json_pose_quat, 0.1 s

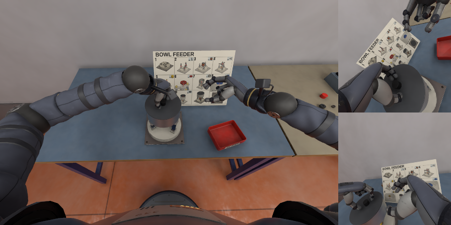R 493 -145 282, 13 81 -57, 99 -6 14, 46, tips 15 16 124, 24 77 125, 6 77 125, -10 40 66, -21 39 60. L 502 26 217, 0 0 -100, -88 48 0, 42, tips 15 -18 124, 24 -75 125, 6 -75 125, -10 -40 66, -22 -39 60. Base. Head 0 55. Camera 122 0 680, 57 0 -82, 0 -100 0
{"right": {"position": [0.493, -0.145, 0.282], "rotation": [0.271, -0.622, -0.631, -0.377], "gripper": 0.046, "thumb": [0.015, 0.016, 0.124], "index": [0.024, 0.077, 0.125], "middle": [0.006, 0.077, 0.125], "ring": [-0.010, 0.040, 0.066], "little": [-0.021, 0.039, 0.060]}, "left": {"position": [0.502, 0.026, 0.217], "rotation": [0.001, -0.510, 0.860, 0.002], "gripper": 0.042, "thumb": [0.015, -0.018, 0.124], "index": [0.024, -0.075, 0.125], "middle": [0.006, -0.075, 0.125], "ring": [-0.010, -0.040, 0.066], "little": [-0.022, -0.039, 0.060]}, "base": [0.000, 0.000, 0.000], "head": [-0.001, 0.959]}

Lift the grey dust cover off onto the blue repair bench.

{"right": {"thumb": [0.015, 0.017, 0.124], "ring": [-0.011, 0.040, 0.066]}, "left": {"position": [0.502, 0.026, 0.218], "gripper": 0.038, "thumb": [0.015, -0.021, 0.124], "index": [0.024, -0.071, 0.125], "middle": [0.006, -0.071, 0.125], "ring": [-0.010, -0.041, 0.066], "little": [-0.021, -0.039, 0.060]}}
